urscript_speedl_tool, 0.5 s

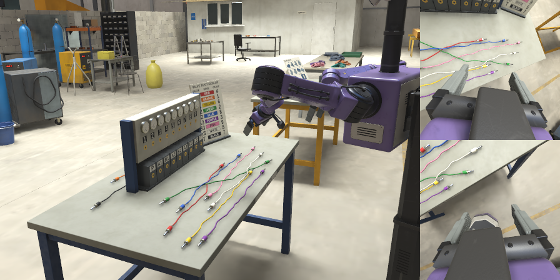R 502 470 1807, -25 94 23, 68 0 73, 94. L 189 459 1608, -24 71 66, 79 -26 56, 94. Base. Camera 729, -1 30 95, 100 2 0

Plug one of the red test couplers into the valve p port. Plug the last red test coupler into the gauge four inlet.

speedl(in_tool([0.000, 0.000, 0.000, 0.00, 0.00, 0.00]), a=5) # right
rq_move(0) # right
speedl(in_tool([-0.082, -0.114, -0.088, 0.41, -0.39, -0.04]), a=5) # left
rq_move(0) # left
set_base([0.000, 0.000, 0.000])
